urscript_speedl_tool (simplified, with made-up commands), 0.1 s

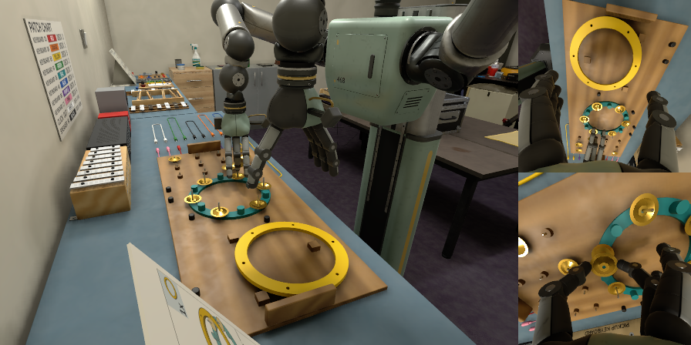R -64 350 799, 0 100 -3, 10 -3 -99, 37, tips 0 -29 145, 23 80 143, 0 26 147, -23 81 144. L 57 226 477, 0 100 0, -90 0 -43, 126, tips 0 76 145, 23 -74 147, 0 -74 147, -23 -74 147. Base. Camera 1239, 0 43 90, 100 0 0

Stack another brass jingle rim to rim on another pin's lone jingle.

right: speedl(in_tool([0.003, -0.004, 0.019, 0.00, 0.00, 0.00]), a=5)
right: rq_move(210)
right: set_thumb([0.000, 0.000, 0.000])
right: set_index([0.000, 0.000, 0.000])
right: set_middle([0.000, 0.000, 0.000])
right: set_ring([0.000, 0.000, 0.000])
left: speedl(in_tool([0.000, 0.000, 0.000, 0.00, 0.00, 0.00]), a=5)
left: rq_move(0)
left: set_thumb([0.000, 0.000, 0.000])
left: set_index([0.000, 0.000, 0.000])
left: set_middle([0.000, 0.000, 0.000])
left: set_ring([0.000, 0.000, 0.000])
set_base([0.000, 0.000, 0.00])
